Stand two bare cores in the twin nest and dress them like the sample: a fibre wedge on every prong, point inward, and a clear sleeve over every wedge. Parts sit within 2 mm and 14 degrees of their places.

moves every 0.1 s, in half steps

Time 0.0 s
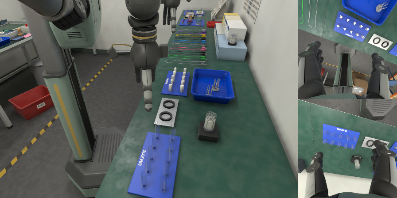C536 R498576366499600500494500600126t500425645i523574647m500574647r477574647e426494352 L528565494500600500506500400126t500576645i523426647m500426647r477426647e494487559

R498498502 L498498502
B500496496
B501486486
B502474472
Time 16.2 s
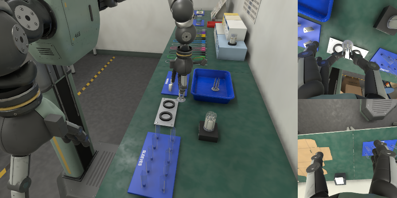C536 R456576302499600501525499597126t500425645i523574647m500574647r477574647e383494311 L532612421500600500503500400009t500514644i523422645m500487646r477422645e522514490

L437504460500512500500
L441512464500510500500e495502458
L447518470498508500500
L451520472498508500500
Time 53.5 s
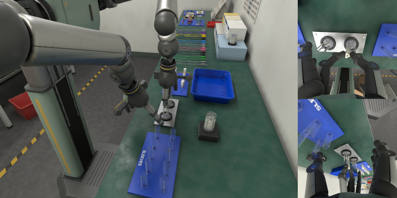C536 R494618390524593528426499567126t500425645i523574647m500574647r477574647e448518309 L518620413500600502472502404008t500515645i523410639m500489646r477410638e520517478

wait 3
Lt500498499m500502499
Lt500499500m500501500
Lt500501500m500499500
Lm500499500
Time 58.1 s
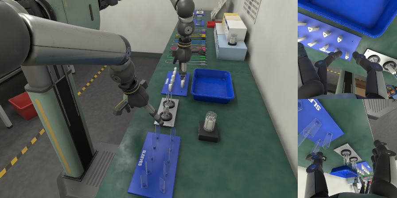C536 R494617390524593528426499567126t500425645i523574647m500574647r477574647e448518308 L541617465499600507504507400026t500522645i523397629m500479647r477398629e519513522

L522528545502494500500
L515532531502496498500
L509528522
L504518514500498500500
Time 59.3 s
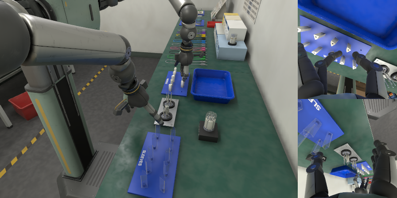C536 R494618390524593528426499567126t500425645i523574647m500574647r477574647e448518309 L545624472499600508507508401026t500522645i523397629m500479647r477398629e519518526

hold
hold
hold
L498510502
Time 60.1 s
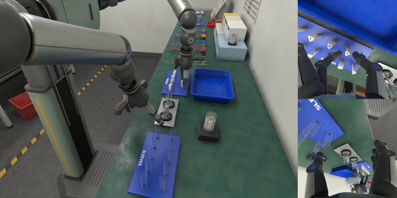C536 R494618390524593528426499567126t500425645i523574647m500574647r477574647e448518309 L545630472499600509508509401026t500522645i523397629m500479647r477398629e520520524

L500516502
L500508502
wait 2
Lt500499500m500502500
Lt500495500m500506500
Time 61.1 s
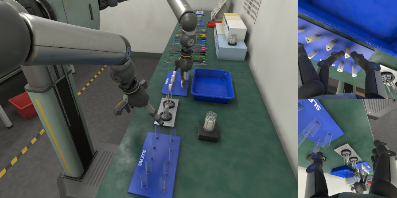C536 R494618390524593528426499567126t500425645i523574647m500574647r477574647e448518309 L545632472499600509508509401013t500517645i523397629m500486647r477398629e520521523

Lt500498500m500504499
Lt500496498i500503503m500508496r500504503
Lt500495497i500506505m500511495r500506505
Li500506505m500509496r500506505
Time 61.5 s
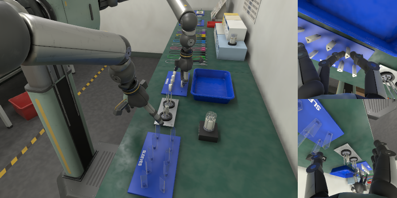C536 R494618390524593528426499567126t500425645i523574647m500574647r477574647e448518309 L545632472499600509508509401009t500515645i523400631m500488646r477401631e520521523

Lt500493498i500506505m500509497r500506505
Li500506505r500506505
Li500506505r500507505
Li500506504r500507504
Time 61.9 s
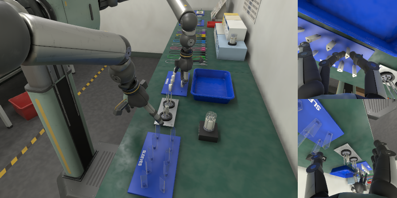C536 R494618390524593528426499567126t500425645i523574647m500574647r477574647e448518309 L545632472499600509508509401007t500514644i523407637m500489646r477407637e520521523

Li500504503r500507504
Lt500495498i500503502r500507504
L498494500i500504502r500507504
L496488500t500497499i500501500m500506498r500507503
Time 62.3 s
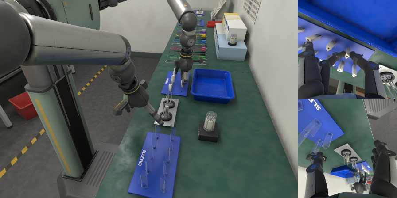C536 R494618390524593528426499567126t500425645i523574647m500574647r477574647e448518309 L545631472499600509508509401007t500514644i523411640m500489646r477415641e520521523

L496482500t500498499i500498499m500503499r500501500
L498476500i500499499r500495497
L498470500i500499499r500492496
L498464498i500495496r500493497
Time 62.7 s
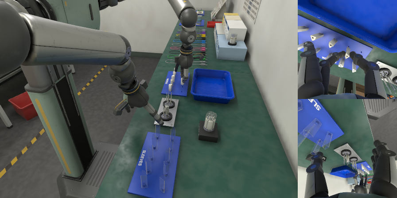C536 R494618390524593528426499567126t500425645i523574647m500574647r477574647e448518309 L545626472499600509508509401008t500514644i523413641m500489646r477415641e520519524

L496454496
L490446490
L477442473r500499499
L466444453500502500500e499456464
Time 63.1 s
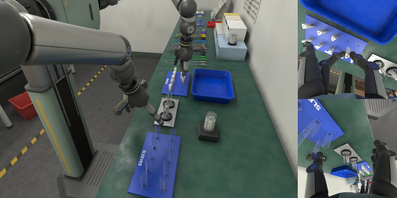C536 R494618390524593528426499567126t500425645i523574647m500574647r477574647e448518309 L543616469500600509508509401008t500514644i523409639m500489646r477410639e518513524

L460462437500504500500e502454444
L455480426500504502500
L453492422500504502500
L453494422498506502500
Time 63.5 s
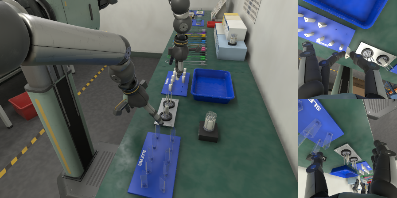C536 R494618390524593528426499567126t500425645i523574647m500574647r477574647e448518309 L534610453499600509505509401008t500514644i523409638m500489646r477410638e520507511

L451496420498506502500
L451500424498504502500e503502430
L464506445
L479508467498502500500
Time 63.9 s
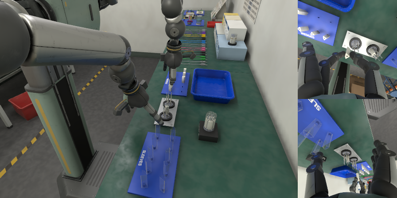C536 R494618390524593528426499567126t500425645i523574647m500574647r477574647e448518309 L525610439499600508502508400008t500514644i523409638m500489646r477410638e521507498

L487510482
L492508492
L496502498
hold
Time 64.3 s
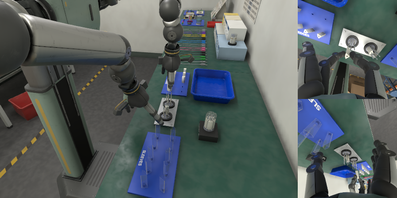C536 R494618390524593528426499567126t500425645i523574647m500574647r477574647e448518309 L523612434499600508501508400008t500514644i523409638m500489646r477410638e521508495

hold
hold
L498500502
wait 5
L498498504
hold
hold
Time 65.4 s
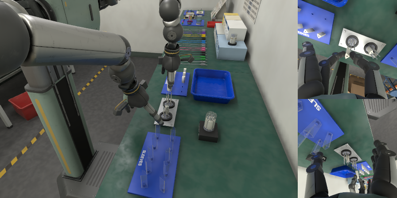C536 R494618390524593528426499567126t500425645i523574647m500574647r477574647e448518309 L523612435499600508501508400008t500514644i523409638m500489646r477410638e521508495

hold
L498502502502498498500
L498504502
L496504502502498498500
L496504502
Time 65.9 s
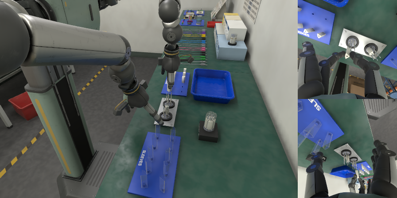C536 R494618390524593528426499567126t500425645i523574647m500574647r477574647e448518309 L523613435499600509502509400008t500514644i523409638m500489646r477410638e521509494

L498506502
L500506502500500498500
L498506502
L496506502
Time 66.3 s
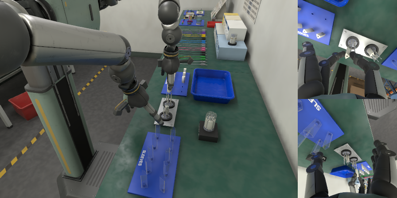C536 R494618390524593528426499567126t500425645i523574647m500574647r477574647e448518309 L523615435500600509503509400008t500514644i523409638m500489646r477410638e521510493

L498504502
hold
hold
hold
hold
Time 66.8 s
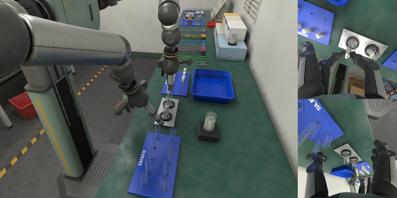C536 R494618390524593528426499567126t500425645i523574647m500574647r477574647e448518309 L523615435501600509503509400008t500514644i523409638m500489646r477410638e521510493

L498502502
L498508500
L498510500
L498510500
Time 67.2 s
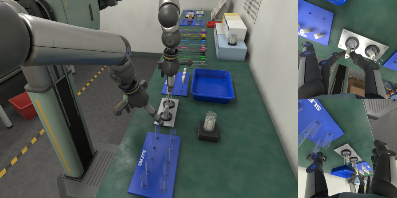C536 R494618390524593528426499567126t500425645i523574647m500574647r477574647e448518309 L523617434501600509503509400008t500514644i523409638m500489646r477410638e522511492

L498508500
L496506500
L496504502
L498504502
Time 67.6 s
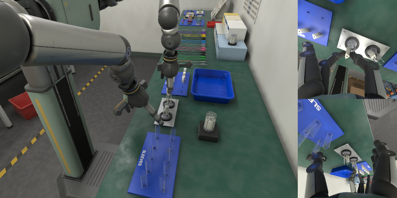C536 R494618390524593528426499567126t500425645i523574647m500574647r477574647e448518309 L522619434501600509503509400008t500514644i523409638m500489646r477410638e522512492

hold
hold
hold
Lm500503499
Lt500499500i500498499m500501500
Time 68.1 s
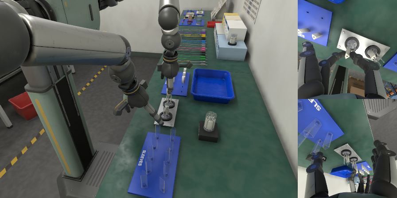C536 R494618390524593528426499567126t500425645i523574647m500574647r477574647e448518309 L522619434501600509503509400008t500514644i523409638m500489646r477410638e522513492

Lt500501500i500499500m500499500
hold
Lt500501500m500499500
Lt500502500m500499500
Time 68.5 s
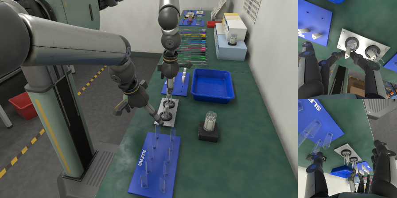C536 R494618390524593528426499567126t500425645i523574647m500574647r477574647e448518309 L522619434501600509503509400011t500516645i523409639m500487647r477410638e522513492

Lt500503500m500497500
hold
Li500494495m500497500r500494496
Li500494496r500491494
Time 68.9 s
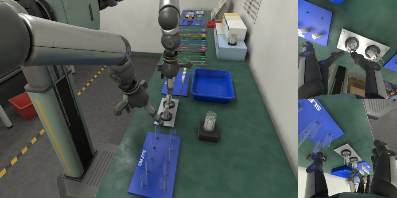C536 R494618390524593528426499567126t500425645i523574647m500574647r477574647e448518309 L522619434501600509503509400016t500518645i523408638m500484647r477407637e522513492

Li500496497m500498500r500491493
L498500502i500491493r500493495
Li500492493r500496496
hold
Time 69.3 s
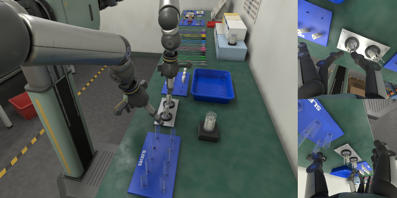C536 R494618390524593528426499567126t500425645i523574647m500574647r477574647e448518309 L522619434501600509503509400018t500518645i523400632m500483647r477399631e522513492

Lr500499499
Lr500496496
L498496504r500496496
L498490506r500496496
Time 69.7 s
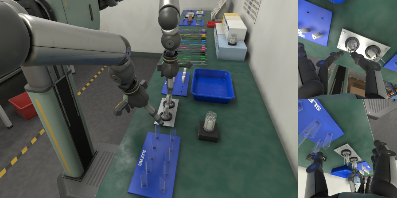C536 R494618390524593528426499567126t500425645i523574647m500574647r477574647e448518309 L522619434501600509503509400018t500518645i523398630m500483647r477400632e522513492

L500482506
L500476504r500496496
L500480502
hold
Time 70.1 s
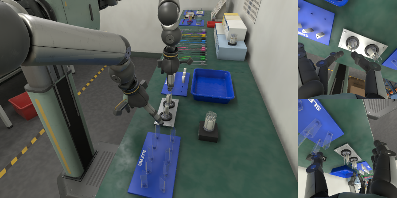C536 R494618390524593528426499567126t500425645i523574647m500574647r477574647e448518309 L522615435501600509503509400018t500518645i523398629m500483647r477401632e521510493

L498496502
hold
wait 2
L502500514502502500500t500504500m500497500
L509500530502504500500t500505500m500496500r500496496
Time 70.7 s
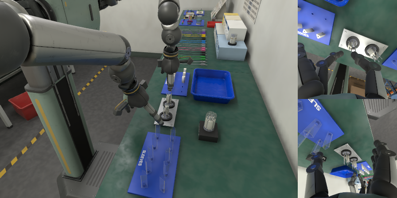C536 R494618390524593528426499567126t500425645i523574647m500574647r477574647e448518309 L523615436501600510502510401019t500519645i523398629m500482647r477401632e521510494

L520500547500512500500
L528502561498520500500
L533502571498528500500t500501500e494488560
L535500575500532500500r500496496
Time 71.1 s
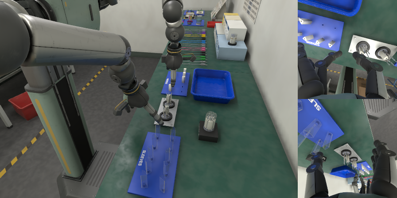C536 R494618390524593528426499567126t500425645i523574647m500574647r477574647e448518308 L529615448502600509488509401026t500523645i523398629m500479647r477401633e521508505

L533496575500532500500
L531496575500532500500
L531498577500532500500r500496496
L533502579500532500500
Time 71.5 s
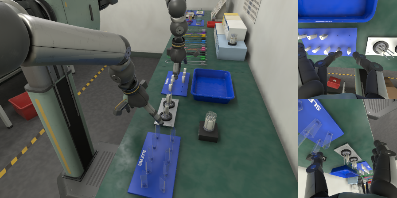C536 R494617390524593528426499567126t500425645i523574647m500574647r477574647e448518308 L536615464504600508464509407026t500523645i523398629m500479647r477402633e518506520

L533502579500532500500
L533502577500532500500r500496496e480518569
L533498575500532500500
L533498575500532502500
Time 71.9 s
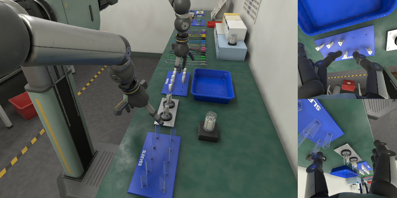C536 R494618390524593528426499567126t500425645i523574647m500574647r477574647e448519308 L543616480505600507443508418026t500523645i523398629m500479647r477402633e513509535

L528508565500528500500
L522522549500520500500r500496496e491524530
L517530541500514500500e497536526
L515532535500510500500
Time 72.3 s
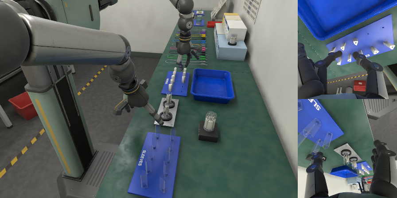C536 R494617390524593528426499567126t500425645i523574647m500574647r477574647e448518309 L549620492505600505430508429026t500523645i523398629m500479647r477402633e510513543

L511530528502506498500
L507520516502504498500r500496496
L500510508
hold
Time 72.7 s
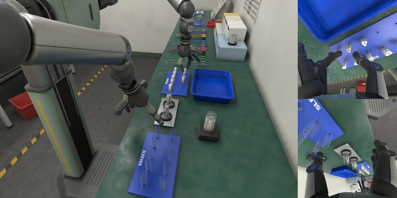C536 R494618390524593528426499567126t500425645i523574647m500574647r477574647e448518309 L551625496506600506427508432026t500523645i523398629m500479647r477402634e510516545

hold
Lr500496496
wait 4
L498498496r500496497
hold
